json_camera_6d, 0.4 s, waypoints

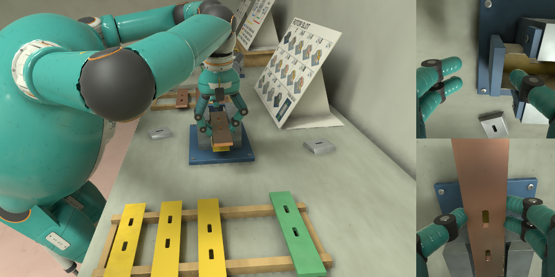R 29 -25 769, 5 85 53, -100 6 -1, 34, tips 0 -26 144, 12 25 146, -12 25 146. L 21 -114 962, 6 90 43, 4 42 -90, 49, tips 0 34 145, 12 -32 147, -12 -32 147. Base. Camera 401, -5 -90 -43
{"right": {"position": [0.029, -0.025, 0.769], "rotation": [0.040, 0.525, -0.850, -0.998, 0.061, -0.010], "gripper": 0.034, "thumb": [0.000, -0.026, 0.144], "index": [0.012, 0.025, 0.146], "middle": [-0.012, 0.025, 0.146]}, "left": {"position": [0.021, -0.114, 0.962], "rotation": [0.998, -0.068, 0.012, 0.040, 0.424, -0.905], "gripper": 0.049, "thumb": [0.000, 0.034, 0.145], "index": [0.012, -0.032, 0.147], "middle": [-0.012, -0.032, 0.147]}, "base": [0.000, 0.000, 0.000]}

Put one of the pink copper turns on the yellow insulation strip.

{"right": {"position": [0.029, -0.015, 0.775], "rotation": [0.039, 0.508, -0.860, -0.998, 0.059, -0.011], "gripper": 0.019, "thumb": [0.000, 0.001, 0.134], "index": [0.012, 0.004, 0.139], "middle": [-0.012, 0.005, 0.139]}, "left": {"position": [0.023, -0.093, 0.972], "rotation": [0.998, -0.069, 0.011, 0.039, 0.423, -0.905], "gripper": 0.049, "thumb": [0.000, 0.034, 0.145], "index": [0.012, -0.032, 0.147], "middle": [-0.012, -0.032, 0.147]}, "base": [0.000, 0.000, 0.000]}
